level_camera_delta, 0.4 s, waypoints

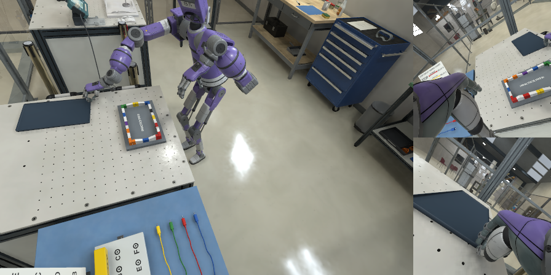R -619 962 1075, -33 94 -9, -90 -34 -26, 0, tips 15 43 123, 23 56 125, 6 56 125, -10 43 56. L -5 627 826, 0 100 0, 82 0 57, 96, tips 15 12 123, 21 -106 124, 4 -106 125, -13 -107 122. Base. Camera 978, 8 75 65, 99 -11 0

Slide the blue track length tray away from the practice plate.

R500501500500500500506t500495501i500502500m500503500r500500500 L500500500 B500500500
